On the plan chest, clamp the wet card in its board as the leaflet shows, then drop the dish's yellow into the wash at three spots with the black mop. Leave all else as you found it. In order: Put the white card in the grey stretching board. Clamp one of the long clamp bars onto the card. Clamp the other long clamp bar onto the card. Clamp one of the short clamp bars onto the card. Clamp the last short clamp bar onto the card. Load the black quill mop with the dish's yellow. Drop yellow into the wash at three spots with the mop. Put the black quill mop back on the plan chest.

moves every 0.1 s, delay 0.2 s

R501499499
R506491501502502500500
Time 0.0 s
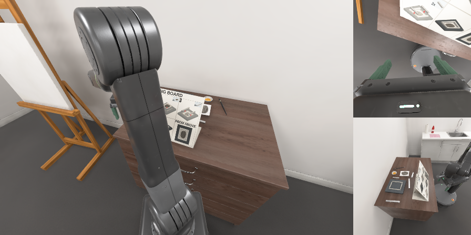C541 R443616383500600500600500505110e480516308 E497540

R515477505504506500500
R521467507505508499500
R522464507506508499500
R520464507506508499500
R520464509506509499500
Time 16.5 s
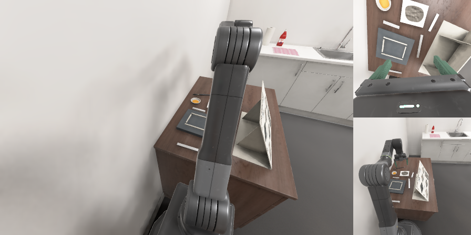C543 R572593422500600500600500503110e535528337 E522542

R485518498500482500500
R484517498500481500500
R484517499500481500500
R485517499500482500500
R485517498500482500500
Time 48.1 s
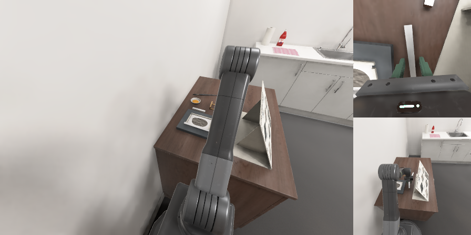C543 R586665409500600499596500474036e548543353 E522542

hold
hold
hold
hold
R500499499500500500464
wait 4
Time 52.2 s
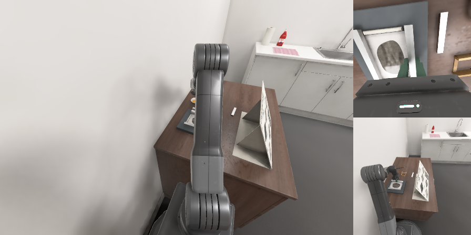C543 R547657425500600500545500589016e527541355 E522542

R501499499
R501500499
R500501498
R500502498
R500502498
R500502499
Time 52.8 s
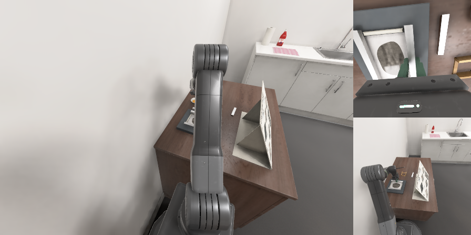C543 R547658425500600500544500590016e527542355 E522542

R500502499
R500502499
R500503498
R501503498
R501503498
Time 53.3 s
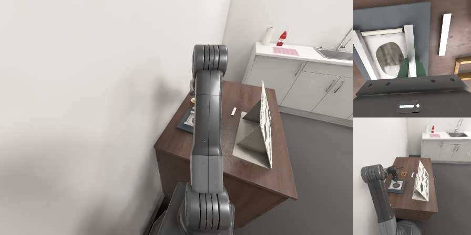C543 R547660425500600500544500590016e527542356 E522542

R500502498
R500503498
hold
hold
R500502497500500500515
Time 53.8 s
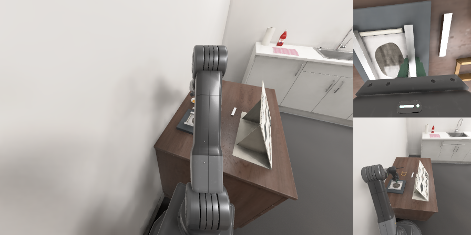C543 R547660426500600500544500590016e527543357 E522542

R500501497500500500511
hold
hold
hold
hold
hold
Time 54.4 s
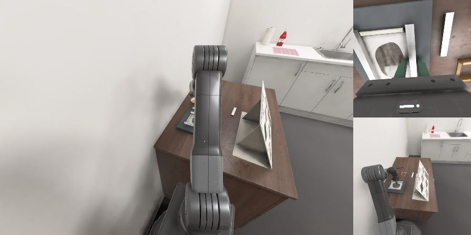C543 R547661425500600500544500590027e527543356 E522542

hold
R501493500
R501486500
R500483500
R500485503501500500503
R499492519
R498499537500500501507
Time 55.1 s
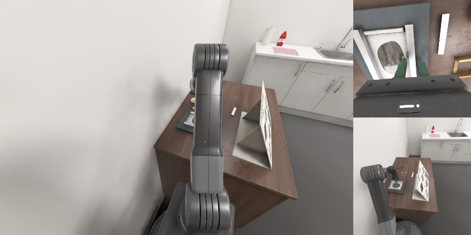C543 R547656425500600500544500590027e526541355 E522542

R498502546
R498501544
R498505530
R498511517
R499513510
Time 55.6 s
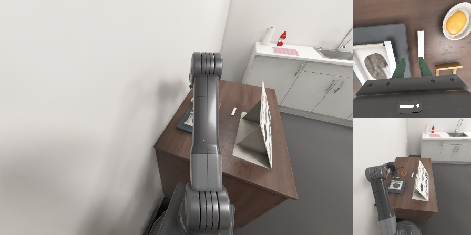C543 R546655445500600500544500590034e526554366 E522542

R498513508
R499508505
R500503501
hold
hold
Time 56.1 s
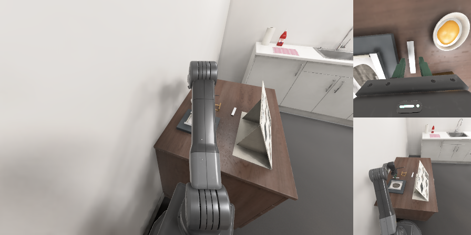C543 R545661450500600500544500590034e526559370 E522542

R500504498
R500510497500500499500
R500512498
R501510499
R501506499
